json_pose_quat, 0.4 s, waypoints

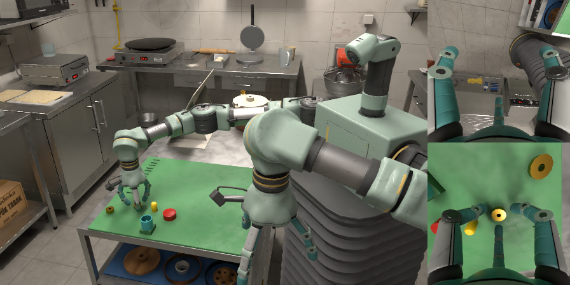R 641 -383 34, -1 0 -100, -7 -100 0, 48, tips 0 -32 147, 28 16 146, -28 16 147. L 491 236 302, 0 0 -100, 0 -100 0, 142, tips 0 82 147, 71 -41 147, -71 -41 147. Base. Camera 753 643 779, -33 -82 -46, -92 39 -3
{"right": {"position": [0.641, -0.383, 0.034], "rotation": [0.001, 0.999, -0.037, -0.004], "gripper": 0.048, "thumb": [0.000, -0.032, 0.147], "index": [0.028, 0.016, 0.146], "middle": [-0.028, 0.016, 0.147]}, "left": {"position": [0.491, 0.236, 0.302], "rotation": [0.000, 1.000, 0.000, 0.000], "gripper": 0.142, "thumb": [0.000, 0.082, 0.147], "index": [0.071, -0.041, 0.147], "middle": [-0.071, -0.041, 0.147]}, "base": [0.000, 0.000, 0.000]}

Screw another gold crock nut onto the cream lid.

{"right": {"position": [0.641, -0.383, 0.026], "rotation": [0.001, 0.999, -0.038, -0.002], "gripper": 0.043, "thumb": [0.000, -0.028, 0.147], "index": [0.025, 0.014, 0.146], "middle": [-0.024, 0.014, 0.147]}, "left": {"position": [0.490, 0.237, 0.303], "rotation": [0.001, 1.000, 0.000, 0.001]}, "base": [0.000, 0.001, 0.000]}
